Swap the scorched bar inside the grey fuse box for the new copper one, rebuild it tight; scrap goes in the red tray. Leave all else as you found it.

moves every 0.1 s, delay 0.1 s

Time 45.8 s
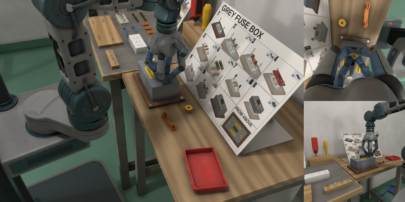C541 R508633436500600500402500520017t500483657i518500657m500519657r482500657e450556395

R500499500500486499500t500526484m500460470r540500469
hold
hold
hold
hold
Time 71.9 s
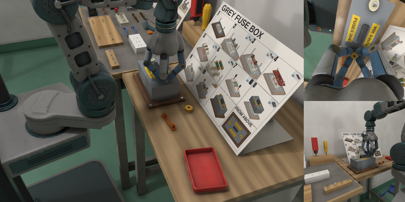C541 R508633436500600499600500509019t500481656i519500656m500519656r481500656e445558402

R501499500500441500500
R501499500500440500500
R501499500500440500500
R501499500500441500500
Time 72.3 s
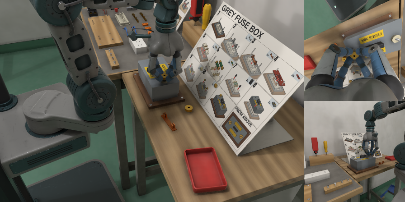C541 R507633436500600500566500575019t500481656i519500656m500519656r481500656e446557400

R501499500500441500500
R501499501500441500500
R500499501500441500500
R500499501500440500500
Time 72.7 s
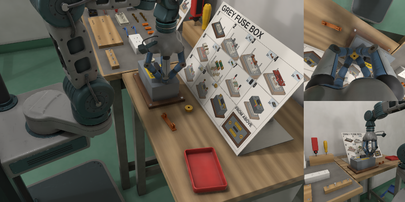C541 R507633436500600500475500597019t500481656i519500656m500519656r481500656e448557397

R500500500500440500500
R500500500500440500500
R500500500500441500500
R500499500500445500500
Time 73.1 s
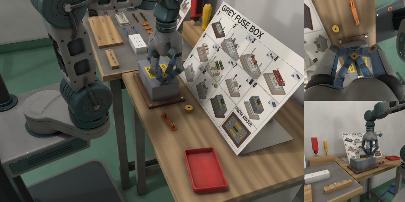C541 R507633436500600500410500543019t500481656i519500656m500519656r481500656e449556395

R500492500501465500500
R501485500
R503482496500506500500
R507483491500518500500t500505498i491499496m500490495r510499495
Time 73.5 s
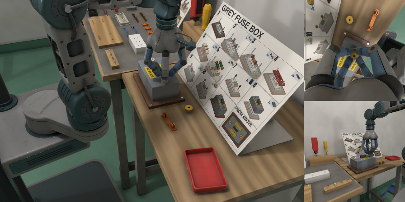C541 R508629436500600501400500504019t500481656i519500656m500519656r481500656e449556394

R512492483500531500500i491499496r510499495
R517502476500542500500t500506497i489499495m500488494r512499494
R520511473500548500500t500508497i487499494m500486493r514499493e507499499
R520514472499550500500t500509496i485499493m500485492r516499492
